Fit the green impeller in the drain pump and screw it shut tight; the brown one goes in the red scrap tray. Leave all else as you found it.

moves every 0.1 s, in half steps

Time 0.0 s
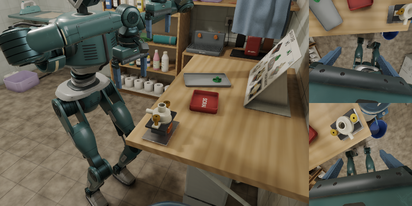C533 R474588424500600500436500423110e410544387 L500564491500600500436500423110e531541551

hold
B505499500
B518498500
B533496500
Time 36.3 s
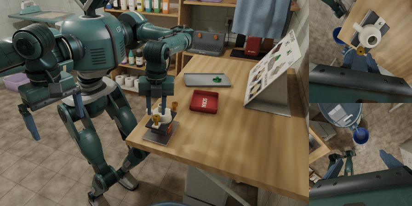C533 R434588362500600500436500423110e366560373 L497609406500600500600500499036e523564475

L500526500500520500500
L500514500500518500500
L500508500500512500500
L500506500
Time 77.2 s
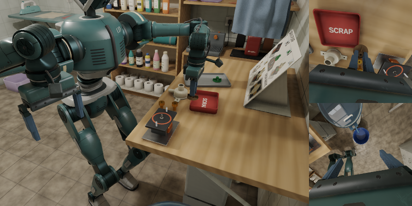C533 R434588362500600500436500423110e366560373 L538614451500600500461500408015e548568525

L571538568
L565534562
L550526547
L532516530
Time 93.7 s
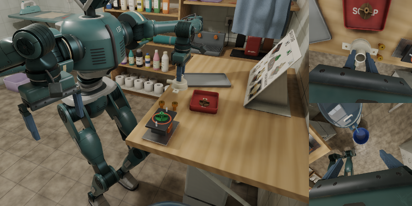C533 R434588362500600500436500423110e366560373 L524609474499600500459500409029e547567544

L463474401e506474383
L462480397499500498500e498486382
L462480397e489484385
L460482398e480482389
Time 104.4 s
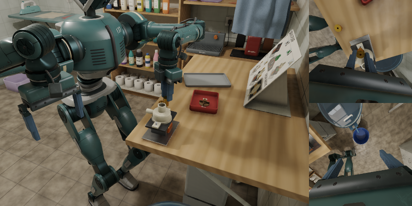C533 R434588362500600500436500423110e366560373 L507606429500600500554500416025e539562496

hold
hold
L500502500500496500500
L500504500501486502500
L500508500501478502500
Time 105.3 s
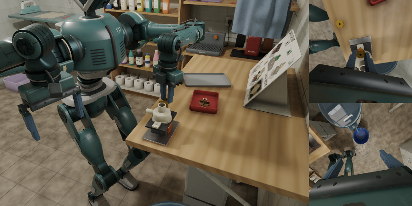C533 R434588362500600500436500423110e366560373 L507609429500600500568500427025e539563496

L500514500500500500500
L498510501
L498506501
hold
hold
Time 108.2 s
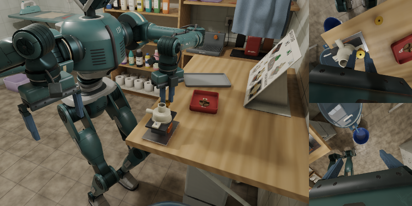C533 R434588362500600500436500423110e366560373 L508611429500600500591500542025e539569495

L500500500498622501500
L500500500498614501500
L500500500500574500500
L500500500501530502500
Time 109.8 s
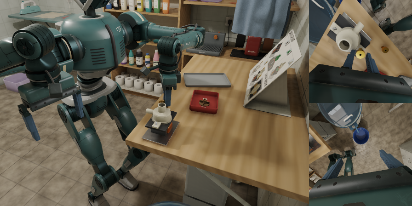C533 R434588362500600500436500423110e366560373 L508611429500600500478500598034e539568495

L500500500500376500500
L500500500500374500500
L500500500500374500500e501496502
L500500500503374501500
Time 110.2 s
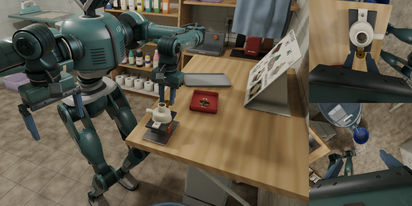C533 R434588362500600500436500423110e366560373 L508611429500600500410500544034e539567496

L500498500503374501500
L500500500500374500500e501496502
L500500500499374498500
L500500500500374500500
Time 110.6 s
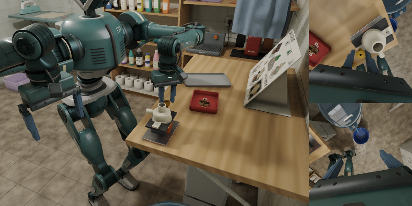C533 R434588362500600500436500423110e366560373 L508611429500600500410500457034e539566496

L500500500500376500500e501494502
L500500500500374500500
L500500500500374500500e502492504
L500502500501374502495
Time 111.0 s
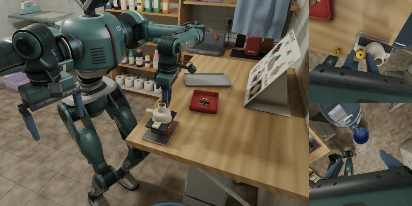C533 R434588362500600500436500423110e365559373 L508611429500600500477500403033e539565496

L500500500501374502500
L500500500500390500488e498490501
L500500500500474500500
L501500502500566500500
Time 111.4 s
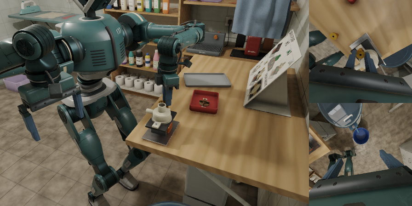C533 R434588362500600500436500423110e366561373 L508611429499600500521500402026e539564496

L501500502500616500500
L500500500500626500500e498500496
L500500500500628500500
L500500500500626500500
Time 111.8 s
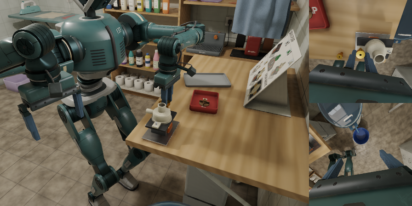C533 R434588362500600500436500423110e366560373 L508611429500600501437500422026e539565496

L500500500498626501500
L500500500498626501500e501502502
L500500500498626501500
L500500500500626500500
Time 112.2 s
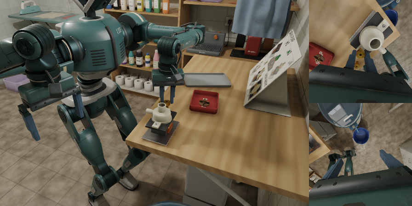C533 R434588362500600500436500423110e366561373 L508611429500600500400500500026e539566496

L500500500500626500500
L500500500500626500500e500500500
L500500500500626500500
L500500500500626500500
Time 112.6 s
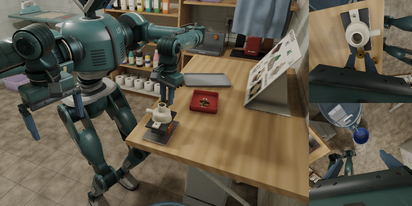C533 R434588362500600500436500423110e366561373 L508611429500600500438500578026e539567495

L500500500500626500500
L500500500501626502500e500500500
L500500500501626502500
L500500500498626501500
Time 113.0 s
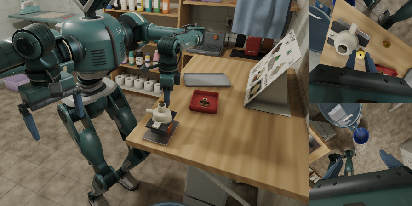C533 R434588362500600500436500423110e366561373 L508611429500600501523500597026e539568495

L500500500500626500500
L500500500500626500500e499498498
L500500500498626501500
L500500500498626501500
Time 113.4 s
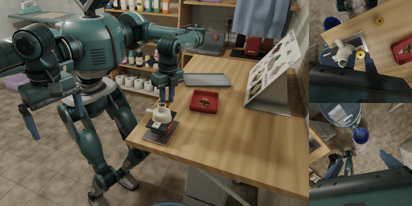C533 R434588362500600500436500423110e366560373 L508611429500600500590500543026e539568495

L500500500500626500500
L500500500500616500500e500500500
L500500500500576500500
L500500500500530500500
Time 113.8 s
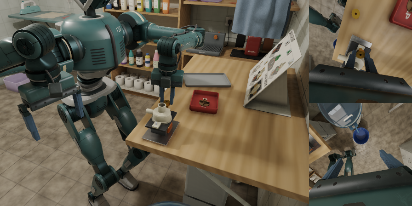C533 R434588362500600500436500423110e366560373 L508612429500600500598500478026e539569495

hold
hold
L500500500500450500515
L500500500500400500507
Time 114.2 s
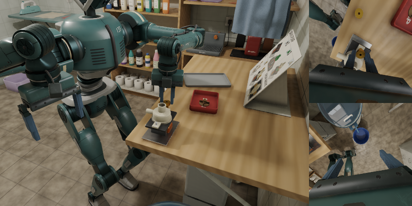C533 R434588362500600500436500423110e366560373 L508611429500600500600500500032e539569495

L500500500500376500500e501496502
L500500500500376500500
L500498500500374500500
L500500500500374500500
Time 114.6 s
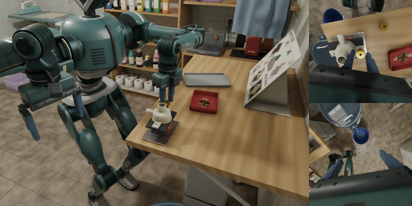C533 R434588362500600500436500423110e366560373 L508611429500600500563500578033e539569495

L500500500500374500500e501496502
L500500500500376500500
L501500502500374500500
L501500502501374502500e501494502
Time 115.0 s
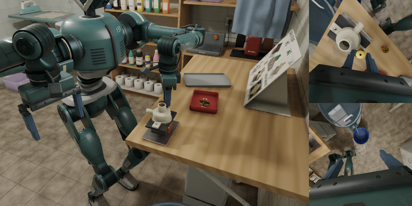C533 R434588362500600500436500423110e366560373 L508611429500600500478500598033e539569495

L500500500501374502500
L500500500502374499500
L500500500502374499500
L500500500500374500500e501494502
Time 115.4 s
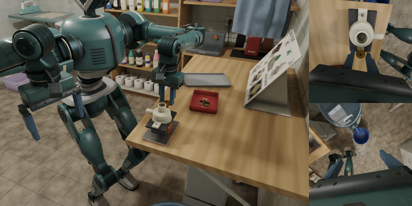C533 R434588362500600500436500423110e366560373 L508611429500600500410500544033e539568495

L500500500500374500500
L500500500500374500500
L500500500500374500500e501496502
L500500500500374500500
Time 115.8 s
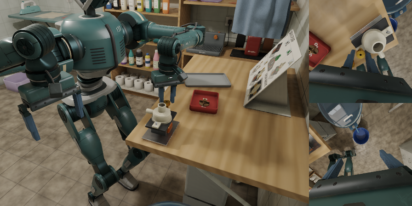C533 R434588362500600500436500423110e365559373 L508611429500600500410500457033e539567496

L500500500500374500500
L500500500501376502500e501494502
L500500500501376502500
L500500500500374500496
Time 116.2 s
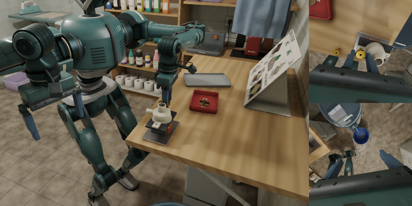C533 R434588362500600500436500423110e365559373 L508611429499600500477500403033e540566496

L500500500502374499500e498490501
L500500500502390499486
L500498500500474500500
L500498500498566501500
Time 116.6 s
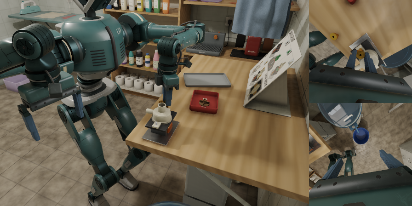C533 R434588362500600500436500423110e366561373 L508612429500600500521500402025e539565496

L500498500498616501500
L500498500500624500500e499500498
L500498500500626500490
L500498500500626500500
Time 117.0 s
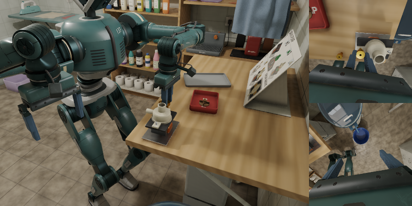C533 R434588362500600500436500423110e366560373 L508612429500600500438500422025e539566496

L500498500500626500500
L500498500498626501500e500500500
L501498502498626501500
L501498502498626501500
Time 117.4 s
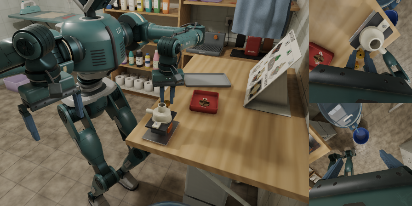C533 R434588362500600500436500423110e366561373 L508612429500600500400500500025e539567496

L501498502500626500500
L500498500500626500500e499498498
L500498500500626500500
L500498500500626500500
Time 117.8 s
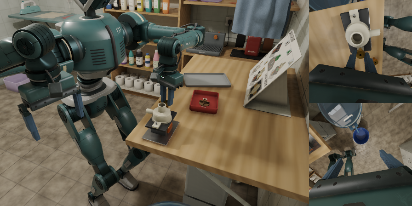C533 R434588362500600500436500423110e366560373 L508612429500600500438500578025e539567495

L501498502500626500500
L501498502500626500500e499500498
L500498500500626500500
L500498500500626500500
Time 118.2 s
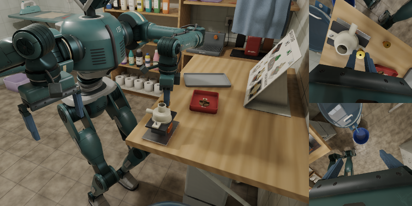C533 R434588362500600500436500423110e366560373 L508612429500600501523500597025e539568495

L500498500498626501500
L500498500498626501500e501498502
L500498500498626501500
L500498500498626501500
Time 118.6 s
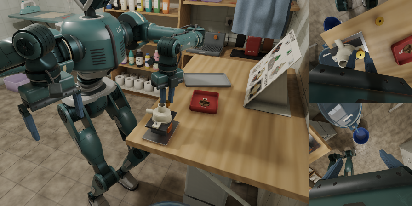C533 R434588362500600500436500423110e366560373 L508612429500600501590500543025e539569495

L500498500498626501500
L500498500498618501500
L500498500500576500500e501498502
hold
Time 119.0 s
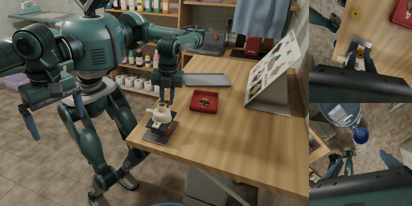C533 R434588362500600500436500423110e366560373 L508612429500600500597500478025e539570495

hold
L500498500500500500500
hold
L500498500500492500515
L500498500500450500509
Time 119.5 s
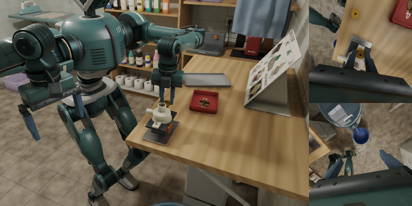C533 R434588362500600500436500423110e366560373 L508612429500600500598500482032e539569495

L500498500501404502500
L500502500501380502500e501498502
L500502500500376500500
L500500500502374499500
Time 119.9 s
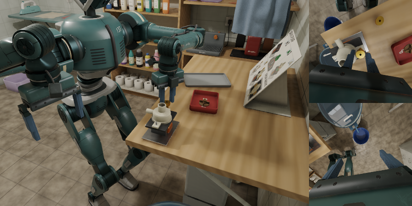C533 R434588362500600500436500423110e366560373 L508612429500600500579500562034e539569495

L498500501502374499500e501496502
L500500500500374500500
L500500500500374500500
L500500500500374500500e501498502
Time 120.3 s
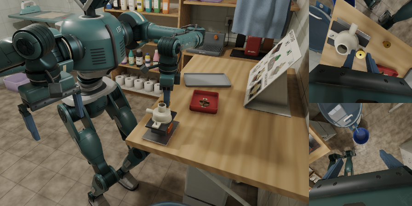C533 R434588362500600500436500423110e366560373 L508612429500600500501500600034e539569495

L500500500502376499500
L500500500502374499500e501494502
L500500500501374502500
L500500500500374500500
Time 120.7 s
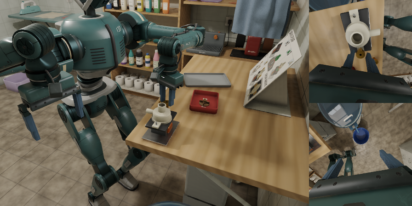C533 R434588362500600500436500423110e365559373 L508612429499600500422499563034e539568495

L500500500500374500500e502496504
L500500500500374500500
L500500500500374500500
L500500500500374500500e501494502
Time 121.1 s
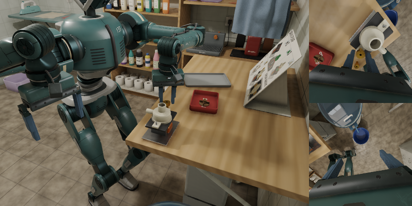C533 R434588362500600500436500423110e366560373 L508612429500600500402500479034e539567496

L500500500500376500500
L500500500501374502500
L500500500501374502500e501496502
L500500500502374499500
